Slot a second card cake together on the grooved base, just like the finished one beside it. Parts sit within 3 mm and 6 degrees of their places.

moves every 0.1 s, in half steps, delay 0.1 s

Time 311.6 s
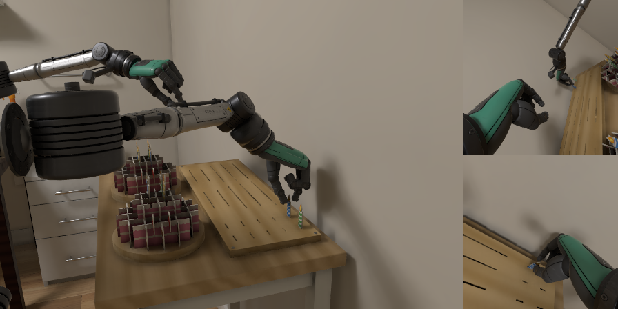C516 R527573433508600503597491524001t515535625i516559626m507544574r490540566l479539559e456519351 L463530479560580497435551556004t515467624i516439626m506456574r490460566l479461559e338519505

Rt500506500i501494500
Rt501504499i501496499
R500496500t501508497i502492497m500500498r500500499l500500499
R502492500t501512495i502488495m500500497r500500497l501500497
R500486500t501512495i502487495m500500497
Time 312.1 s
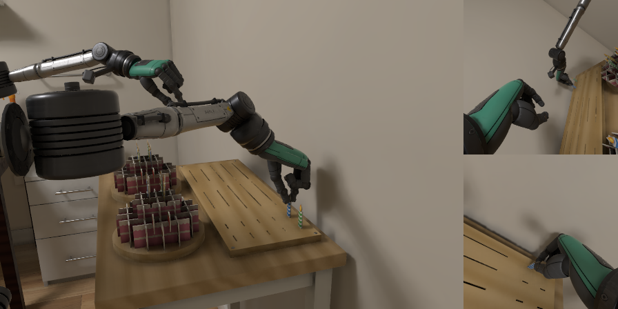C516 R527573433508600503597491524000t515541625i517554626m507544574r490540566l479539559e456519351 L463530479560580497435551556004t515467624i516439626m506456574r490460566l479461559e338519505

R500480500t501512495m500500497r500500497l501501497
R498466500t501512496m500500497r500500497l501501497
R494454499m500500497
R471444491m500500497r500500497l500500498
R445442481e511458447
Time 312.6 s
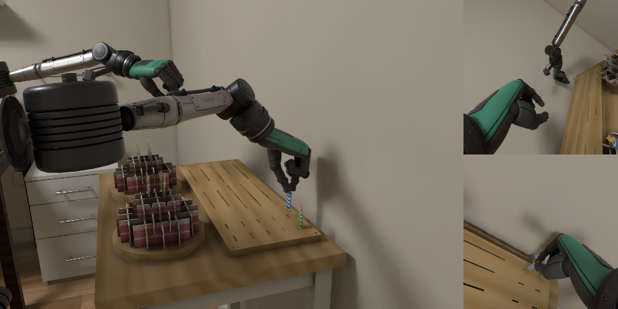C516 R527566433508600503597491524000t515542624i517553626m507544568r490540561l479540554e456516351 L464530479560580497435551556004t515467624i516439626m506456574r490460566l479461559e338519505

R421452469t502512496m500500497r500501497l500500498e511458429
R406464463500502500500e507468426
R400472462m500500497l500501498e503470435
R398472463500502502500
R395474465m500501498r500501499l500501499
